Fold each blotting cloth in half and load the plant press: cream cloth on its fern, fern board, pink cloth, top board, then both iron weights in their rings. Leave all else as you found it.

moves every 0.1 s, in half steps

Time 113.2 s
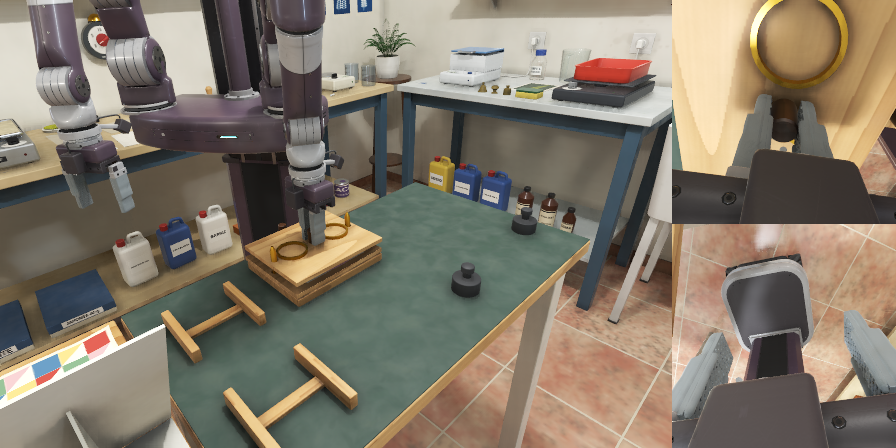C529 R377587437500600500404500528094e378466465 L480609434500600500434500575021e483485416

L499508503
L499508503
L499508503
L499508503
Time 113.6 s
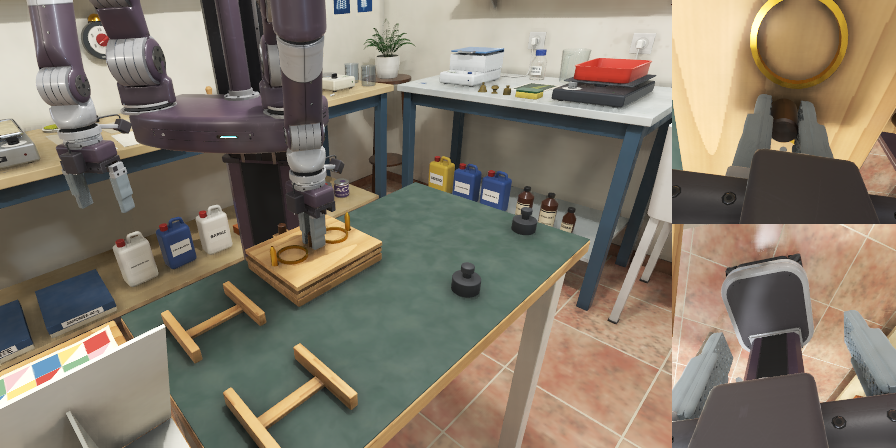C529 R377587437500600500404500528094e378466466 L480612434500600500434500575021e484488415

L499508503
L499508503
L499496503
hold
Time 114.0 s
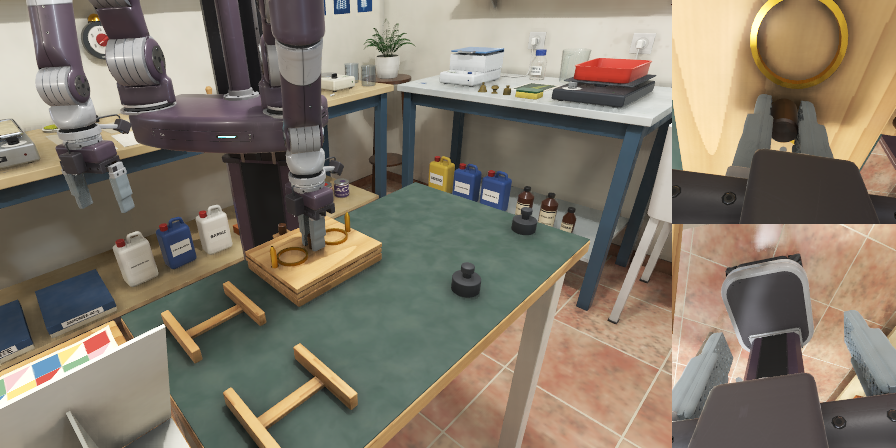C529 R377587437500600500404500528094e378466465 L480612434500600500434500575021e483488415

hold
hold
hold
hold
L501500502498500501514
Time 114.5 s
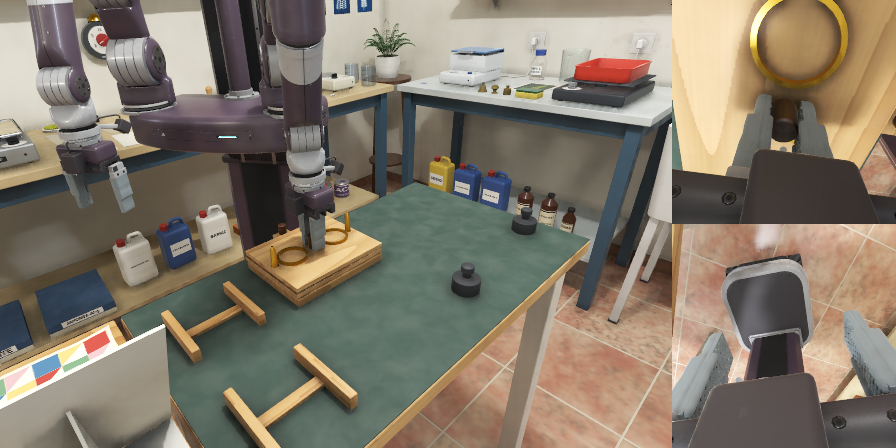C529 R377587437500600500404500528094e378466466 L480612434500600500434500575021e484488415

L501500502498500501510
hold
hold
L498498501500500500517
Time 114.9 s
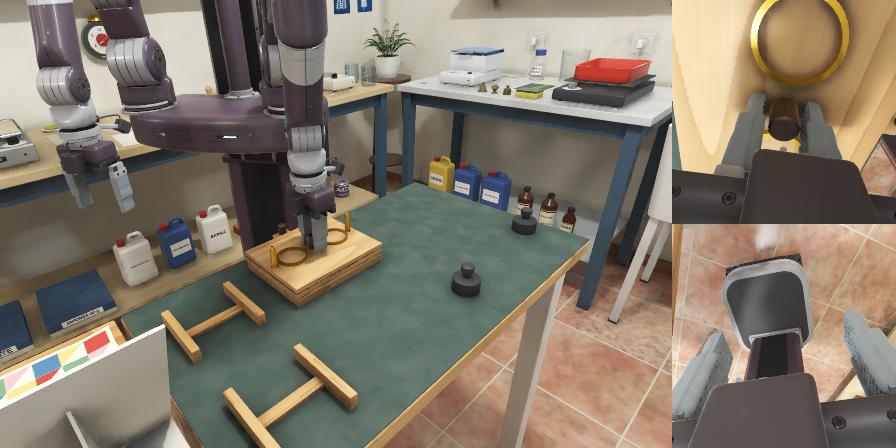C529 R377587437500600500404500528094e378466465 L480613434500600500434500575037e484488415

hold
L498494501
Re499500498 L499486503e495482516
L499476503e494470523
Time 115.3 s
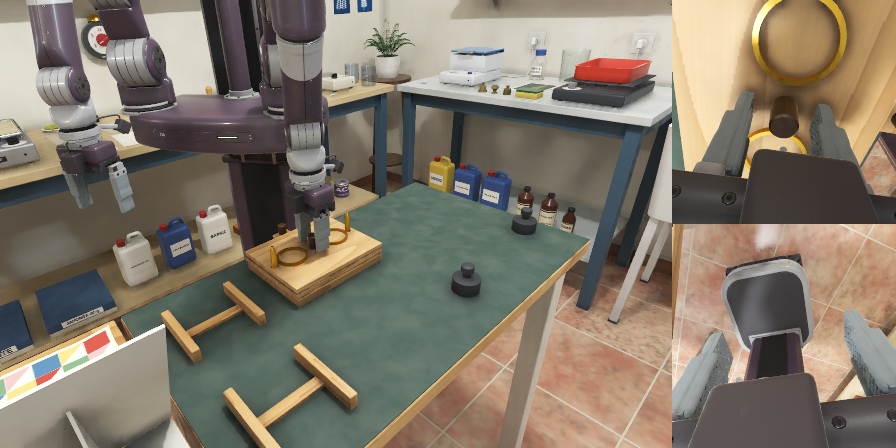C529 R377587437500600500404500528094e378466465 L480611434500600500434500575048e483487416

L499464503e493456530
Re499500498 L498462501e491456536
L499478503
hold
